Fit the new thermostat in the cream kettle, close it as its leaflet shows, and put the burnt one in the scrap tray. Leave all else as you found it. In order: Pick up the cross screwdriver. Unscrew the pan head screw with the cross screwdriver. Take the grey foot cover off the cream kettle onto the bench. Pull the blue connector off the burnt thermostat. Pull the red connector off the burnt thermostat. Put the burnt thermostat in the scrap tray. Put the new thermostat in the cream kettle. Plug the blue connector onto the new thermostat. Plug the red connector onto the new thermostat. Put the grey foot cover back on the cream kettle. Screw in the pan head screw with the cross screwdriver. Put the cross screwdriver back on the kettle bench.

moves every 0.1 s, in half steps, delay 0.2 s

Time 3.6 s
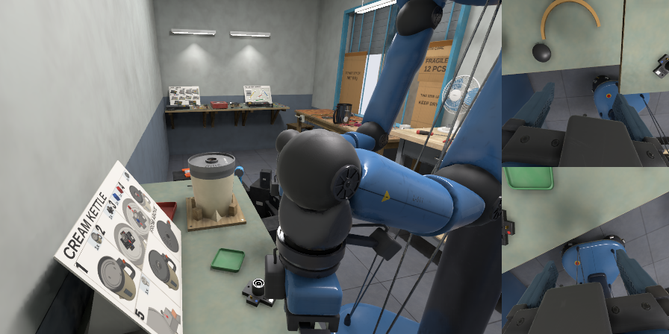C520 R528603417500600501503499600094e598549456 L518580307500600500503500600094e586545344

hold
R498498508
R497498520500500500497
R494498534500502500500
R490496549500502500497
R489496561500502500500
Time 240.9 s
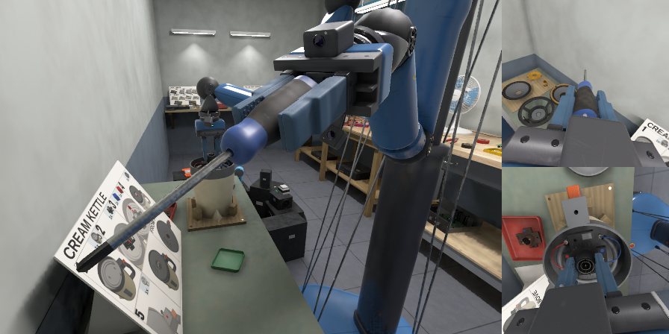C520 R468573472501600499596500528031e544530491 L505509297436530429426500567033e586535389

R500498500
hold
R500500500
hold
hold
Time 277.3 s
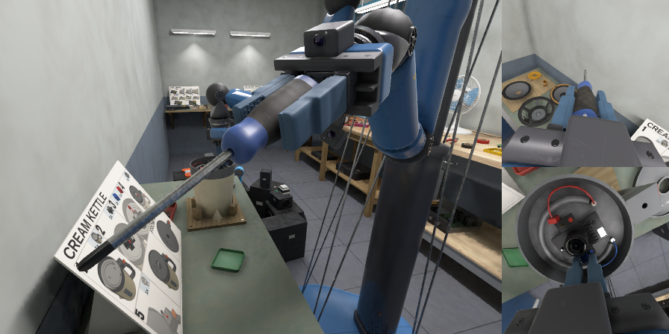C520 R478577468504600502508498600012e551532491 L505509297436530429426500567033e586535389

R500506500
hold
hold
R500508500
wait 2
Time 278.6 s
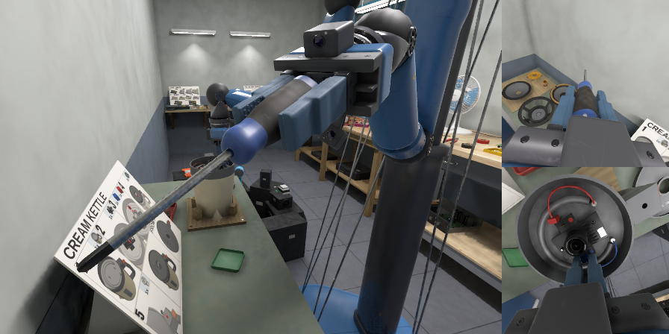C520 R478577468503600502508498600012e551532491 L505509297436530429426500567033e586535389

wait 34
R502500500
hold
hold
hold
hold
hold
hold
hold
hold
hold
hold
hold
hold
hold
hold
hold
hold
R500500500
hold
hold
R500498500
hold
hold
hold
hold
hold
hold
hold
R500500500502500500515
R500500500502500500507
hold
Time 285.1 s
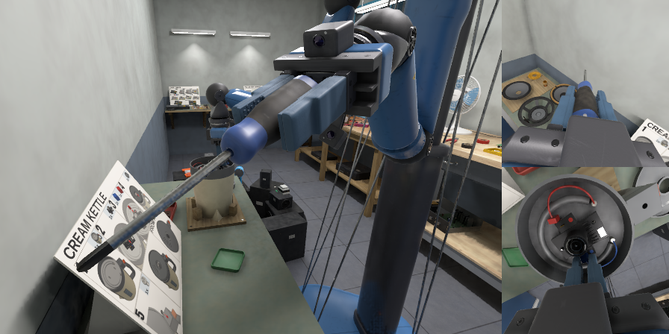C520 R478577468504600502508498600012e551532491 L505509297436530429426500567033e586535389

hold
hold
hold
hold
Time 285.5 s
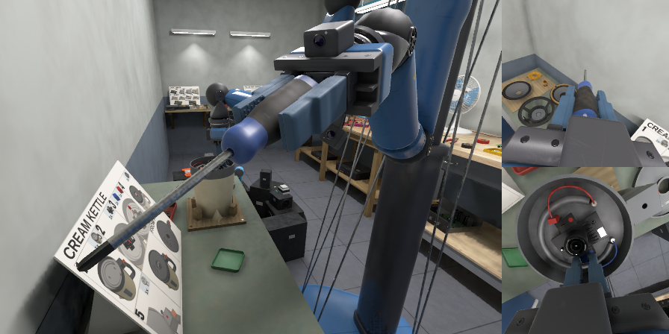C520 R478577468504600502508497600019e551532491 L505509297436530429426500567033e586535389

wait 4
R502494500
R502488500
R500486500
R500484500
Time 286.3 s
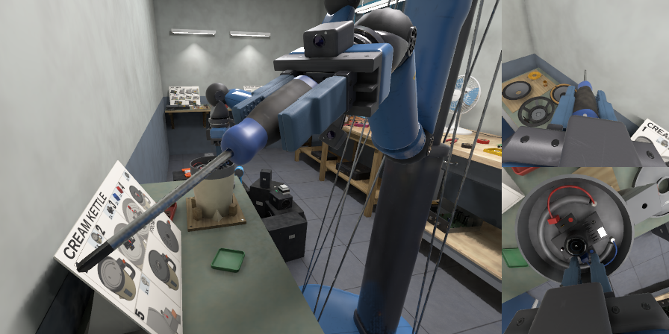C520 R478577467504600502508497600019e551532491 L505509297436530429426500567033e586535389

R500482502
R500486502
R500494500
hold
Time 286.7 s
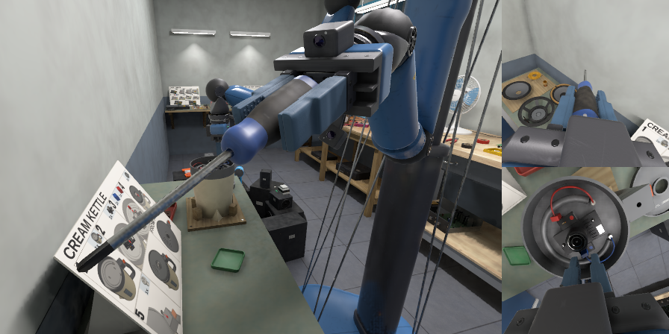C520 R478573468504600502508497600019e551532490 L505509297436530429426500567033e586535389

hold
hold
R492500498500498502500
R480500495502496504500
R468496491506494508500
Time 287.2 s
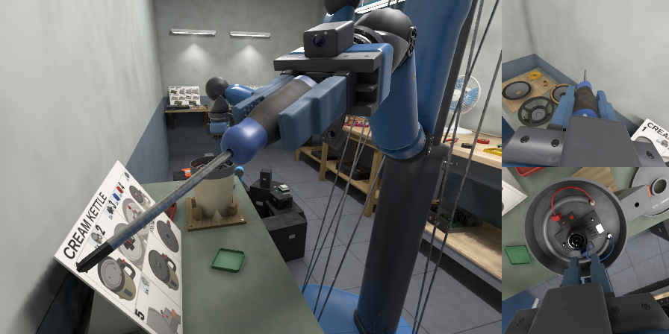C520 R478573468504600503508497600019e550532490 L505509297436530429426500567033e586535389

R457494490508492510500
R449496488509490512500
R443498485511488514500
R447502484509490512500
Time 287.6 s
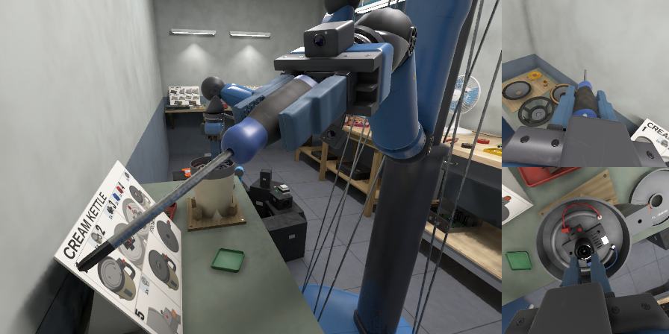C520 R471572466499600506504494600019e546530488 L505509297436530429426500567033e586535389

R457506484506494506500
R471508485502498504500
R481508489
R492506496
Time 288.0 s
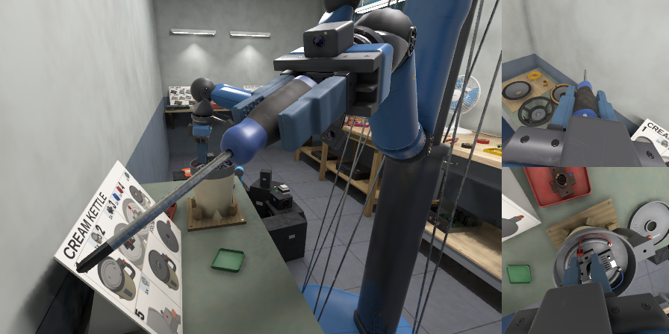C520 R460573462491599512497487599019e539527484 L505509297436530429426500567033e586535389

hold
hold
hold
hold
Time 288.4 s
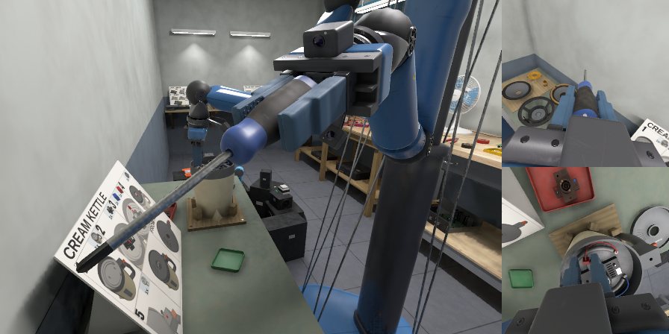C520 R458574461490599512498487599019e538526483 L505509297436530429426500567033e586535389

R500500500
R500502500
R500506502
R502506502
R502508502
R500508500
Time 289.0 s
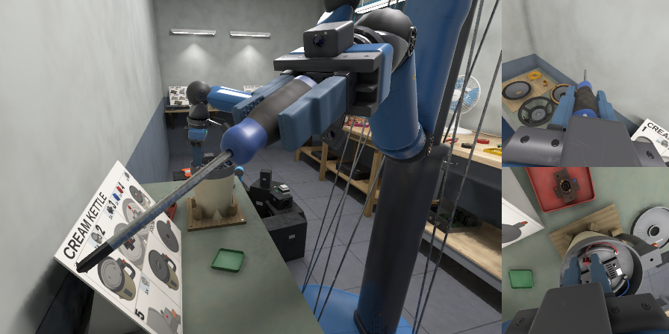C520 R458575461490599512498487599019e538526483 L505509297436530429426500567033e586535389

R500510500
R500508500
R502510502
R502510502
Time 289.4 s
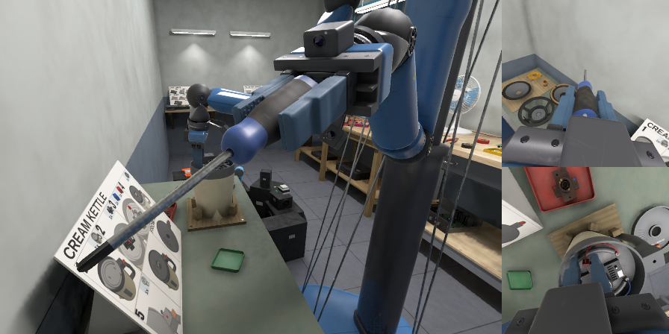C520 R458577461490599512498487599019e538526484 L505509297436530429426500567033e586535389

R500508502
R500506500
hold
R502502500
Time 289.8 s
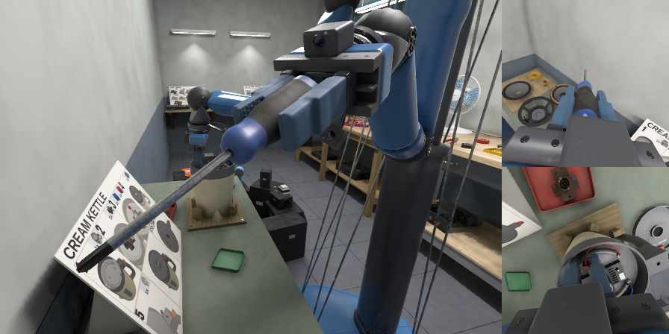C520 R458579461490599512498487599019e538526484 L505509297436530429426500567033e586535389

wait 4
R500502500
R500504500
R500500500
hold
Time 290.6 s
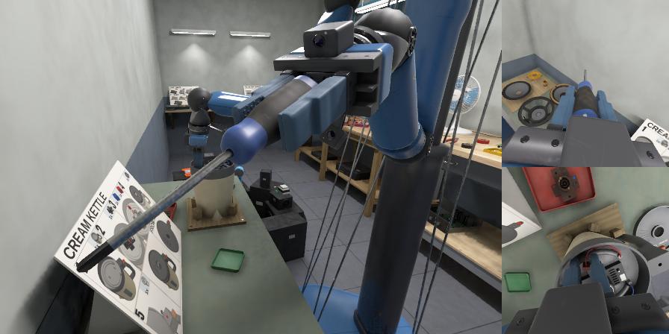C520 R458580461490599512498487599019e538526484 L505509297436530429426500567033e586535389

hold
hold
hold
hold
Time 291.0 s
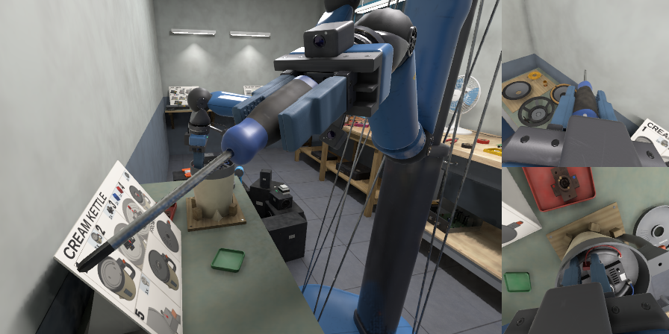C520 R458580461490599512498487599019e538526484 L505509297436530429426500567033e586535389

R500500500500500500481
hold
hold
hold
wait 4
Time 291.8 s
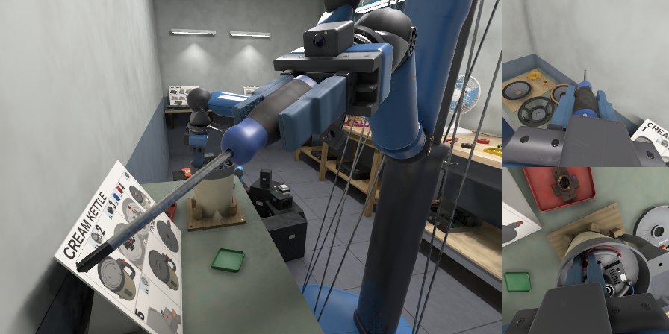C520 R458580461490599512498487599010e538526484 L505509297436530429426500567033e586535389

R500498502
R500494500500498498500
R500490500498496496500
R500488500498494496500
R502488500498494496500
R504488500496494496500
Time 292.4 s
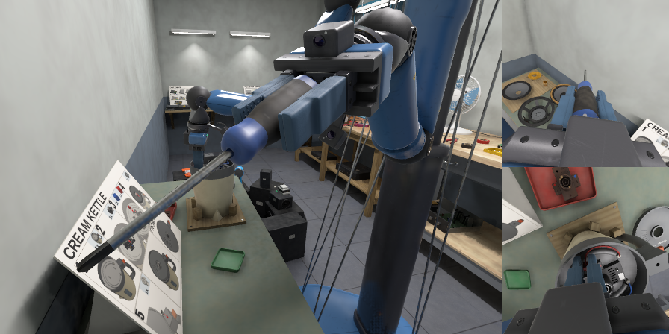C520 R458578461491599511495488599010e538526484 L505509297436530429426500567033e586535389

R504490500496492494500
R504490502496490492500
R502490502494490492500
R502492502494490492500
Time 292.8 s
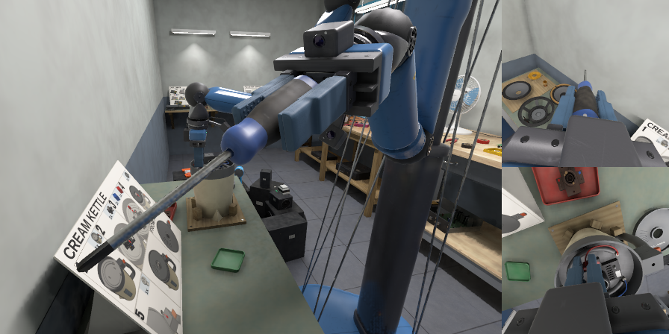C520 R459576461495600508489491599010e537526484 L505509297436530429426500567033e586535389

R504494502496488492500
R506496504496488492500
R506498504494490492500
R506500506494490494500
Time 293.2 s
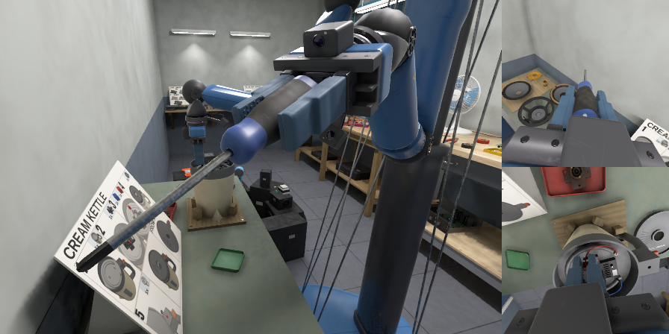C520 R459575462500600504480496598010e535525485 L504509297436530429426500567033e586535389

R504502506496492494500
R504502504498494494500
R502500502498494496500
R502500502
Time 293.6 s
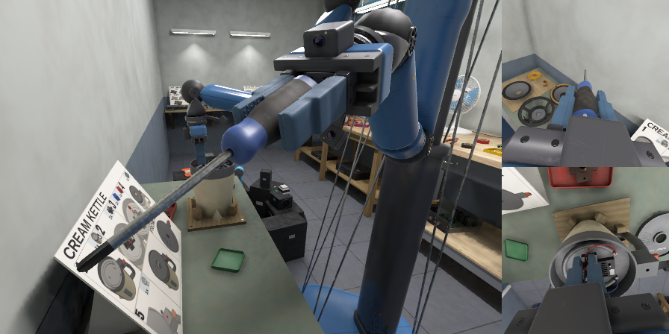C520 R460575463505600500474501596010e534524486 L505509297436530429426500567033e586535389

hold
hold
hold
hold
hold
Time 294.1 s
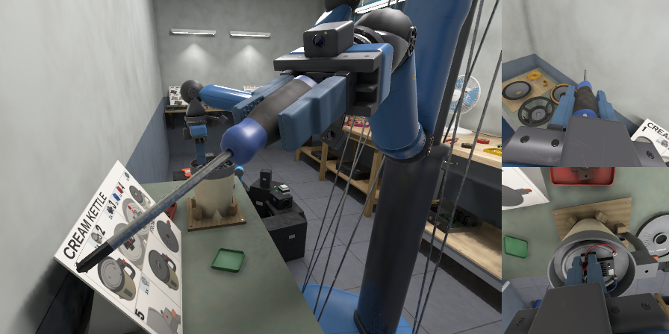C520 R461575463506600500472502596010e533524486 L505509297436530429426500567033e586535389

R500502502
hold
R500502500
hold
R500502500
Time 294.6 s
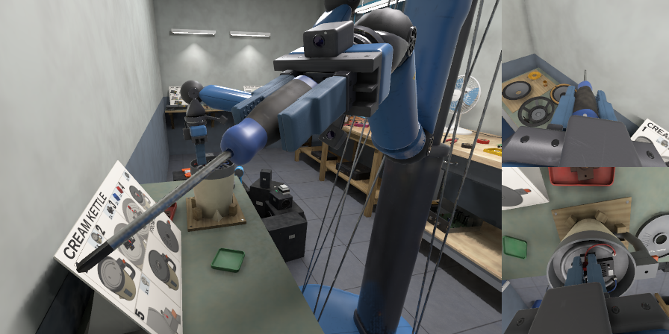C520 R461575463506600500472502596010e533524486 L505509297436530429426500567033e586535389

hold
R500502500
R500502502
R500502502
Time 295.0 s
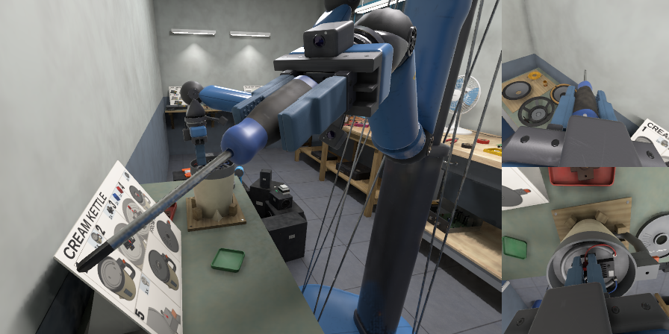C520 R460576463506600500472502596010e533524486 L505509297436530429426500567033e586535389

R502504500
R502504500
R500504500
R500504500
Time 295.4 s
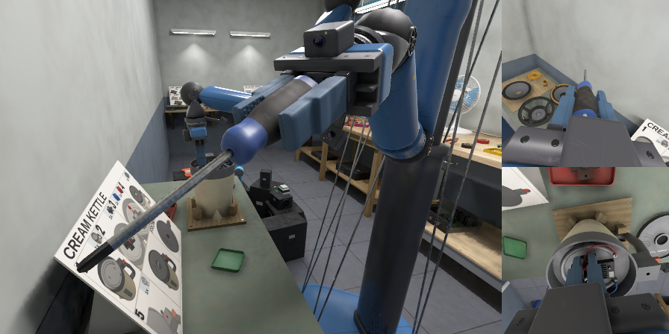C520 R461577463506600500472502596010e533524486 L505509297436530429426500567033e586535389

hold
hold
R500502500
hold
R500502500
